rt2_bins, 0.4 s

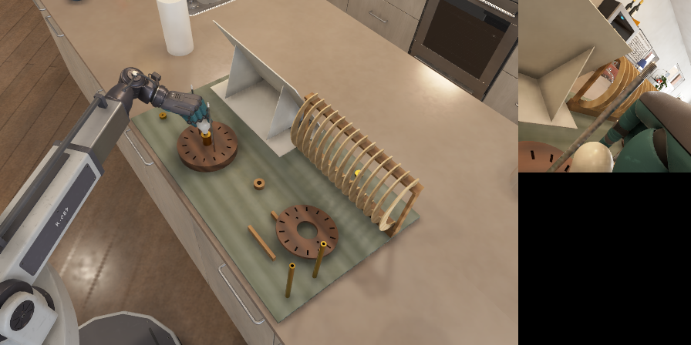R 678 277 1064, 30 -28 -91, 67 -61 41, 18, tips 16 17 122, 15 67 123, 7 33 70, -8 28 64, -17 30 57. Base. Camera 335 -505 1918, 35 49 -80, 82 -58 0

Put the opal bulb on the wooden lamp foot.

0 128 128 126 128 128 128 246 128 128 128 128 128 128 128 128 128 128 128 128 128 128 128 128 128 128
